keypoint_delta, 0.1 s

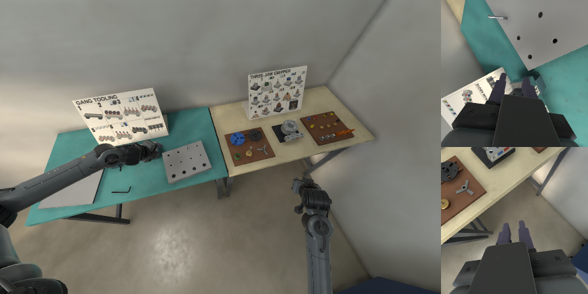R 380 691 216, 26 79 56, 95 -11 -29, 20. L -340 695 397, 11 79 60, -44 58 -69, 36. Base. Head 15 60. Camera 1675, 0 86 51, 100 0 0

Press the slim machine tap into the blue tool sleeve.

L513497515521507482506509491 B500500500
